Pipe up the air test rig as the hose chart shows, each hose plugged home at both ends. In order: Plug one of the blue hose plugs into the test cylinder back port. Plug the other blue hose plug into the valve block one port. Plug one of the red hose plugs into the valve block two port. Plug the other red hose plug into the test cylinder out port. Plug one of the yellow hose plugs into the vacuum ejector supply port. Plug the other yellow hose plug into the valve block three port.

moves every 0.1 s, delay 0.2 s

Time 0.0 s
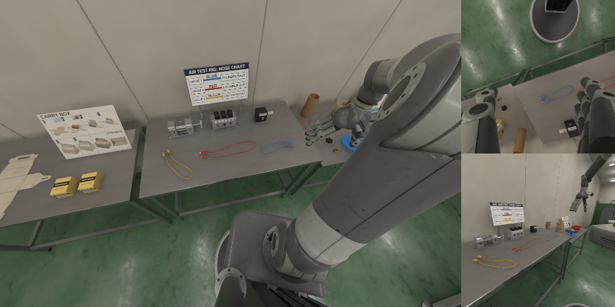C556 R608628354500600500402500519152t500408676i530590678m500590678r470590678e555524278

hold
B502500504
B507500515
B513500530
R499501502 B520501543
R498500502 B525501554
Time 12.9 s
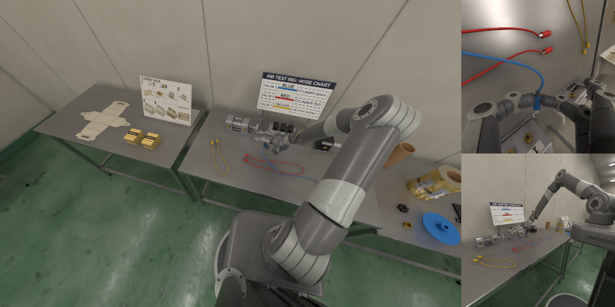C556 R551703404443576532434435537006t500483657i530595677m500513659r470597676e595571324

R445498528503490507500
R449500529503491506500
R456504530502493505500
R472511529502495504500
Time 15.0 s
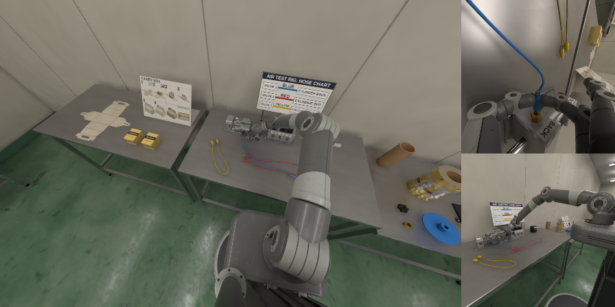C556 R523710435426564521437423513006t500483657i530595677m500513659r470597676e579603344

R502499506
R503499507
R503498508
R503498509
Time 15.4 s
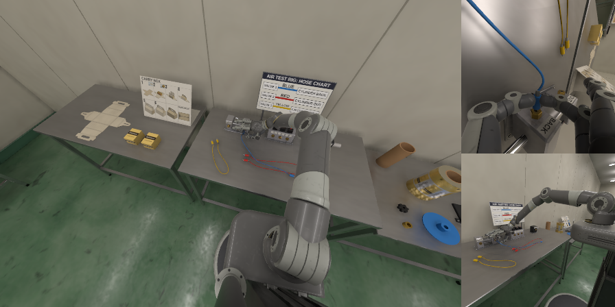C556 R524710437426564521437423514006t500483657i530595677m500512659r470597676e578604345

R504498510
R504498511501500499500
R504498511
hold
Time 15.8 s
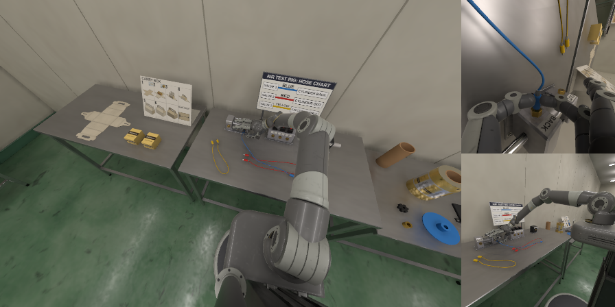C556 R524709439426564521437424513006t500483657i530595677m500512659r470597676e578606346

hold
R501499503
R500499498
R500499498e498495500
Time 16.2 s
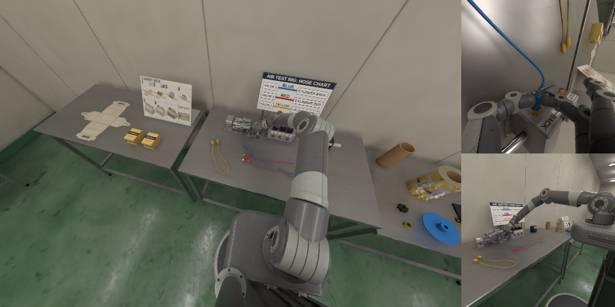C556 R524709439427565521437424514006t500483657i530595677m500512659r470597676e578605345

hold
R500499499
hold
Rt500513492m500478486r500499500
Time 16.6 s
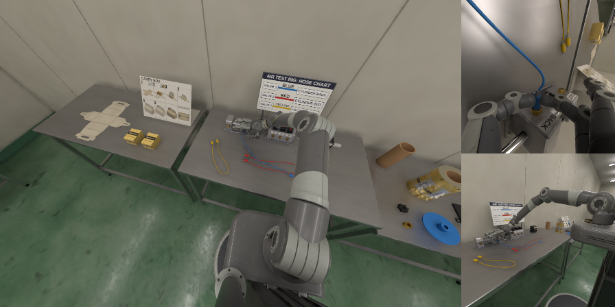C556 R524709438427565521437424513005t500483657i530595677m500512659r470597676e577604345

Rt500505498m500491496
Rt500499500m500500501r500501500
Rt500498500m500502500r500501500
Rt500497499m500503499
R499501499t500496499m500504499
Rt500492500i500514492m500510500r500513492
